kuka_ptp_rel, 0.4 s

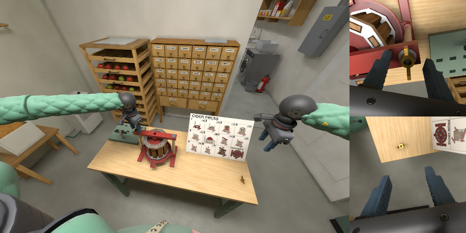R joints 79 75 -81 137 -94 91 -29, 525 -338 351, 0 0 -100, 100 0 0, 50. L joints 84 70 -97 128 80 -81 35, 584 333 260, 0 0 -100, 41 91 0, 48. Torso joints 836. Camera 145 14 802, 73 13 -67, 17 -99 0

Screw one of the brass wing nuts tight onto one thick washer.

R: PTP_REL {A1 -0.02, A2 -0.06, A3 -0.02, A4 -0.11, A5 0.00, A6 0.00, A7 -0.06}
L: PTP_REL {A1 -0.04, A2 -0.08, A3 0.00, A4 -0.15, A5 0.09, A6 -0.06, A7 -0.07}
L: GRIP(7.7)
